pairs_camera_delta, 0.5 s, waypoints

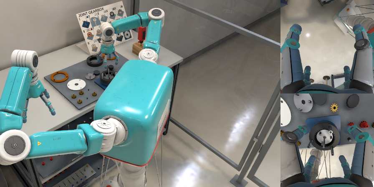R -198 -192 1683, -6 77 64, 99 13 -6, 92, tips 0 -54 123, 53 0 123, 0 52 123, -52 0 123. L -396 54 1056, -6 77 64, 33 -59 74, 126, tips 0 73 123, 73 0 123, 0 -73 123, -73 0 123. Base. Camera 1947, 6 -77 -64

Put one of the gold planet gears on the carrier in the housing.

R: position x=-26 y=-22 z=+74 rotation rx=-0.1 ry=+3.2 rz=+2.9 grip=-34 thumb thumb_x=+0 thumb_y=+14 thumb_z=+0 index index_x=-22 index_y=+0 index_z=+0 middle middle_x=+0 middle_y=-22 middle_z=+0 ring ring_x=+22 ring_y=+0 ring_z=+0 | L: position x=+0 y=+0 z=+0 | base forward=+0 left=+0 turn_left=+0.0
